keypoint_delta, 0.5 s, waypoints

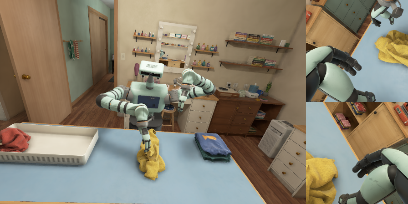R 18 555 614, -2 100 4, 35 5 -93, 44, tips 13 11 104, 18 67 105, 3 68 106. L 212 363 774, 5 98 20, 23 -21 95, 44, tips 13 -11 105, 18 -67 105, 3 -68 105. Base. Camera 1514, 5 41 91, 99 -11 0

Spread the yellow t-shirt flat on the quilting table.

R564595430504503495504497485t500501500i500500500m500500500 L500500500500501496502499505t500501500i500500500m500500500 B500500500
